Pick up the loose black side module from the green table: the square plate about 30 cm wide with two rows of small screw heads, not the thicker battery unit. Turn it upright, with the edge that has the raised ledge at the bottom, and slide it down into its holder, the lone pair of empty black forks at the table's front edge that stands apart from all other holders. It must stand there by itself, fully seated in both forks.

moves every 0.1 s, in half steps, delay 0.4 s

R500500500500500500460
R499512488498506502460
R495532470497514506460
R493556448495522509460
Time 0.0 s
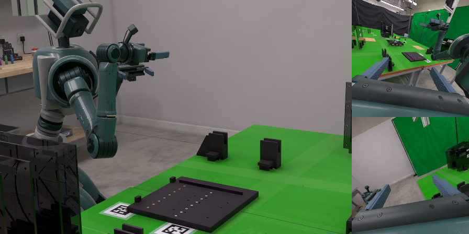C515 R479569733565507575573519435110e435639683 L458606826541508409409503459110e398668871

R491572433495530513460
R490580425493534515500
R488584421491534515500e436548524
R488584421491534515500e416544520
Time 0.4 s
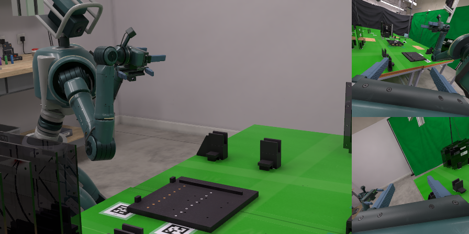C515 R478573728570510570568520429082e433641683 L458606826541508409409503459110e398668871

R488584421491534515500e401538520
R488582421491534515500e415534531
R488584419491536515500e436534541
R488584419493536515500e450532547
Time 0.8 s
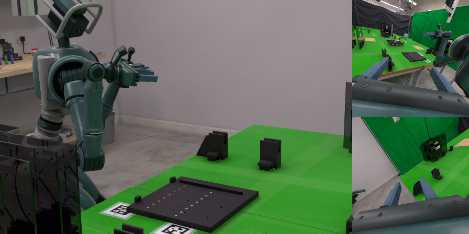C515 R476591712584521550546522414046e423652690 L458606826541508409409503459110e398668871

R486584421493536515500
R484582421491536515500
R484584421492534517500
R484584419493534515500
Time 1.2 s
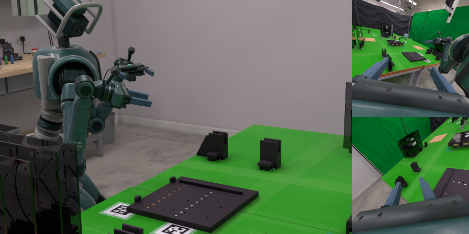C515 R473609695591532526520520404046e406660697 L458606826541508409409503459110e398668871

R484584419493536515500
R482582421491536515500
R482580423491536515500e488512541
R480582422493536515500e496510539
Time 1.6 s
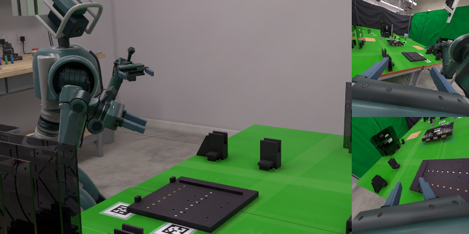C515 R469626678590543501493516402046e396665707 L458606826541508409409503459110e398668871

R480580422493536515500e501508532
R483572431493532513500e505508526
R486558443493526511500e508506519
R492536465495516507500
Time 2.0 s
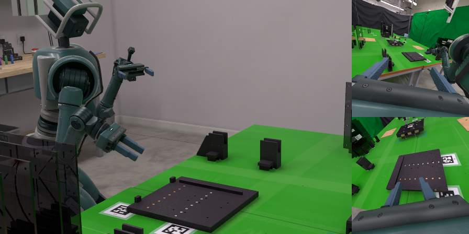C515 R465644660582552475466508406046e391668716 L458606826541508409409503459110e398668871

R498514484498508502500
hold
hold
hold
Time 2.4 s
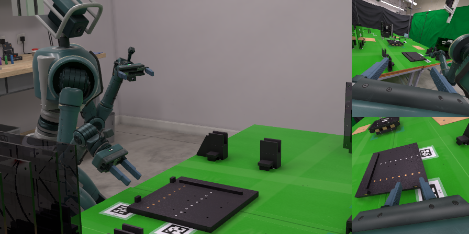C515 R461658647570557456447500415046e391669722 L458606826541508409409503459110e398668871

hold
R504508498500500500494
R506518495
R509526493
R511530493
R513532493
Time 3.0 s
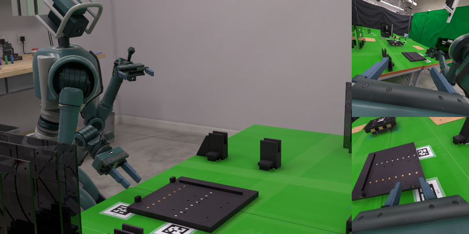C515 R461659646568557455445500417046e392670723 L458606826541508409409503459110e398668871

R511532491
R509526493
R508520495
R504512498
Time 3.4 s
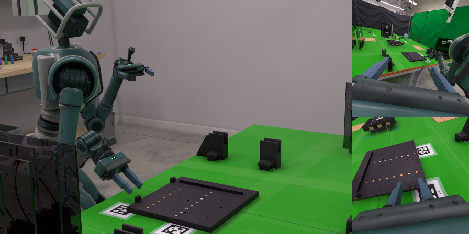C515 R463663644568557455445500417040e392670724 L458606826541508409409503459110e398668871

hold
R500500500
R500498500500500500460
hold
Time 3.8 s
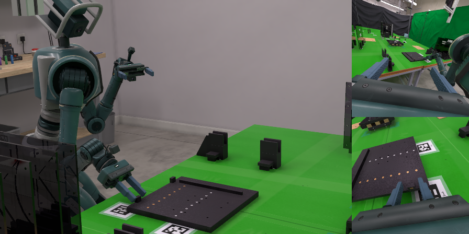C515 R465669643568557455445500417040e393670725 L458606826541508409409503459110e398668871

hold
hold
hold
hold
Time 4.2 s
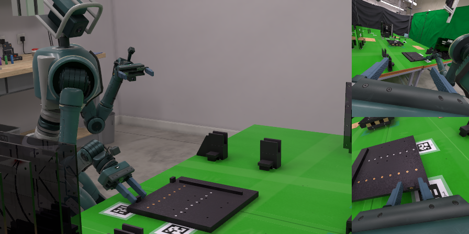C515 R465670643568557455445500417038e393670725 L458606826541508409409503459110e398668871

Re508502501
Re529506511
R502498498e548508519
Re558506522
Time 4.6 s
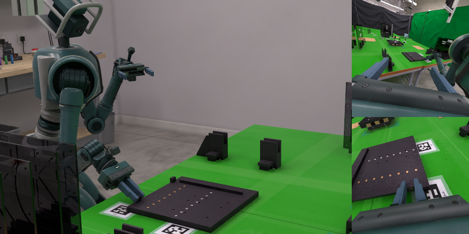C515 R465670642568557455445500417020e393670725 L458606826541508409409503459110e398668871

Re560504522
R496498502e548502519
R479498506500498500500e501500510
R459498508500494500500
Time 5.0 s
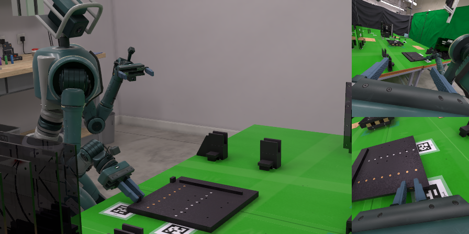C515 R465670642568557455445500416020e399671727 L458606826541508409409503459110e398668871

R437498512500490500500
R427500515500488500500
R423500518500488500500
R421500518500488500500e445494510
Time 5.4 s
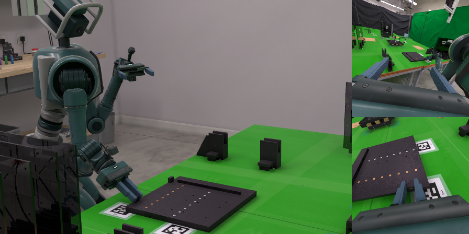C515 R463670643569558456446500416020e407672731 L458606826541508409409503459110e398668871

R421500516500488500500e449492511
R421500516500486500500e446490507
R421502518500486500500e446488507
R421502518502486500500e448486507
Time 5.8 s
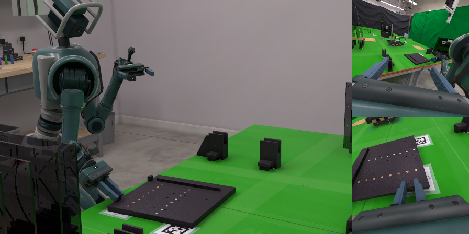C515 R448670646572557461453500412020e394671732 L458606826541508409409503459110e398668871

R421502516502488502500e462488506
R423502516500488502500e486494501
R435502514500488500500e504500496
R453500511e507502491
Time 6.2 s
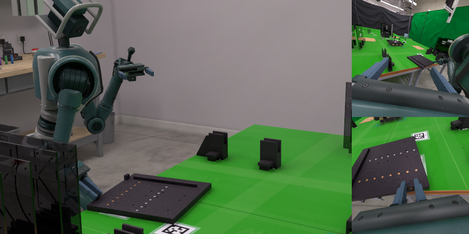C515 R431670650576557468461500408020e383670735 L458606826541508409409503459110e398668871

R474500505502494500500e503502494
hold
hold
hold
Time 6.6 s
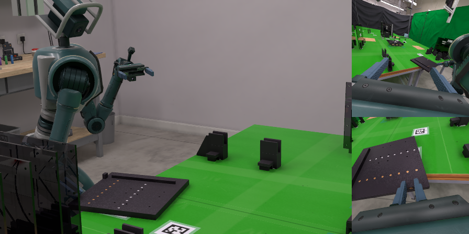C515 R416670653578557474469500405020e379668736 L458606826541508409409503459110e398668871

hold
hold
R502502500
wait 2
R504502502500500502515
R502502502500500502514
R502502500
hold
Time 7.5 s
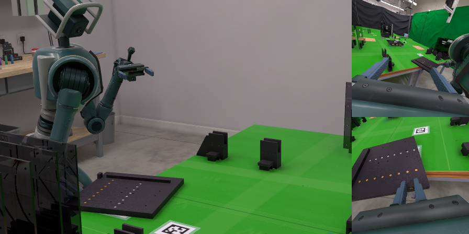C515 R414670654578557475470500405020e380668735 L458606826541507409409503459110e398668871

R494496501502500500512
R476484502506496497500e459484490
R460474500512492497500e436472478
R463478492518490498500e434468464
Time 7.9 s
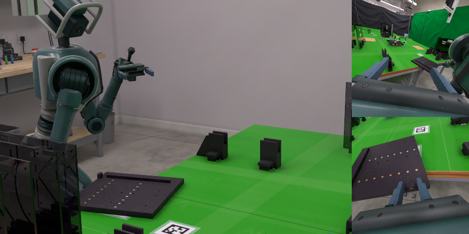C515 R414670654578558475470500405034e380668735 L458606826541508409409503459110e398668871

R478486484520488498500e443464453
R484492481522486496500e447462451
R484494483520488496500e455462454
R491496491512494499500e475476474
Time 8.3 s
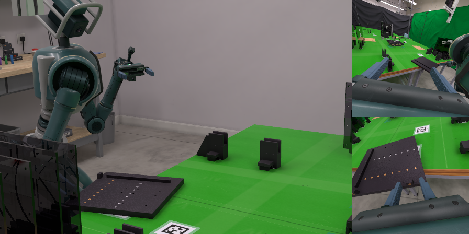C515 R409666654579558482474506404046e373665733 L458606826541507409409503459110e398668871

R498498496504498500500e491492493
hold
R500500500
hold
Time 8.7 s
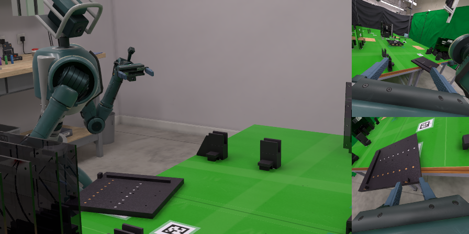C515 R405664650582557497483521404046e361657723 L458606826541507409409503459110e398668871

R500502500e471480507
Re445458510
Re439446508
R498500500e442444506
R496502500500502500500e446442503
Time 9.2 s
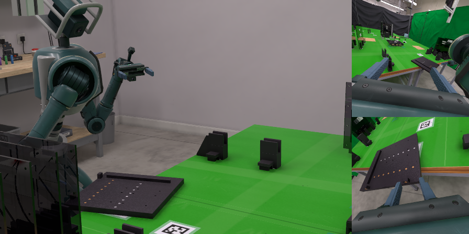C515 R405664650582557498483521404046e360656722 L458606826541508409409503459110e398668871

Re450438499
Re455434494
R498500500e461432490
R498502500500500502500e469440489
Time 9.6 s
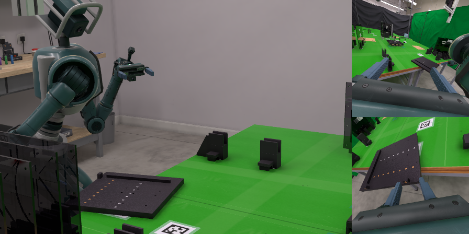C515 R406664650582557498483521404046e348646723 L458606826541508409409503459110e398668871

R498500500e483466494
R500500500500500500500e494490499
R500500500
hold
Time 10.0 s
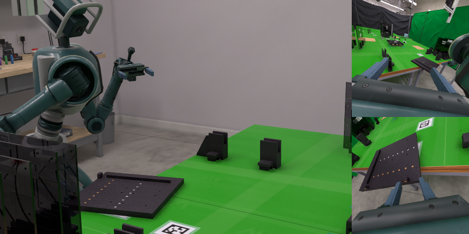C515 R406664650582557498483521404046e338632722 L458606826541508409409503459110e398668871

hold
R500502504508504495500e507516507
R503504510515508490500e516536515
R503504514521512486500e518542520
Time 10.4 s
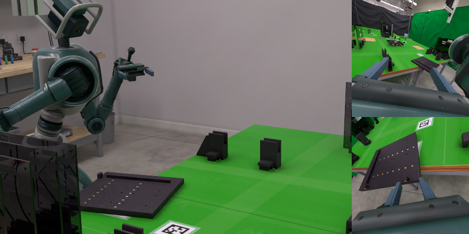C515 R406664650582557498483521404046e336628721 L458606826541507409409503459110e398668871

R504506516524514483500e514534523
R502506516528516483500
R504508516528516483500
R504508516528516481500
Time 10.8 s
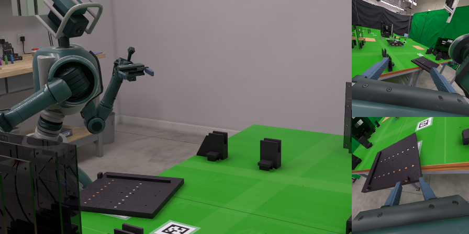C515 R406665651584555499481527406046e338631722 L458606826541508409409503459110e398668871

R504506516528516481500
R503506514528516483500
R505508514528514483500
R503510514528514483500
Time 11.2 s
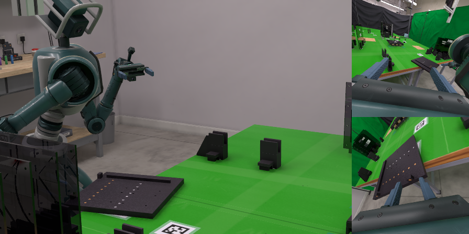C515 R406666654590544499475548416046e340637727 L458606826541508409409503459110e398668871

R503508514526516483500
R505508514526516483500e505506526
R506508516528516481500e498496520
R503510514528516481500e494492519
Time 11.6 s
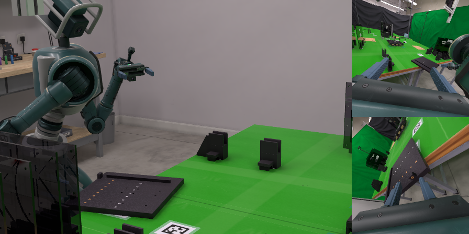C515 R407667657595532496474567431046e341640732 L458606826541508409409503459110e398668871

R503510512526516483500e492490517
R505510512526516483500e491490515
R505510514528514483500e493490515
R505510514528514483500e495492515
